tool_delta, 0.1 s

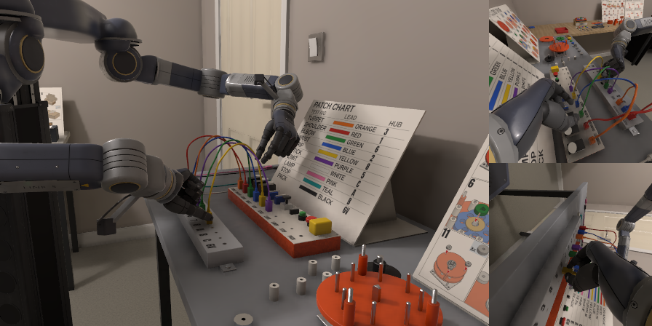R -79 268 700, 73 62 29, -36 -1 93, 0, tips 12 39 123, 15 61 126, 6 45 63, -10 43 56, -22 42 51. L 44 189 901, -53 82 -21, -36 0 93, 11, tips 15 -28 124, 15 -66 126, 7 -44 74, -10 -40 66, -21 -39 59. Base. Camera 316, 0 22 98, 100 0 0

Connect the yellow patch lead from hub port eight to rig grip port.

R504498505501501499501t503513496i503484495m500500501r500500500l500500500 L499499500500500500499t500500500i500500499m500500500r500500500l500500500 B500500500
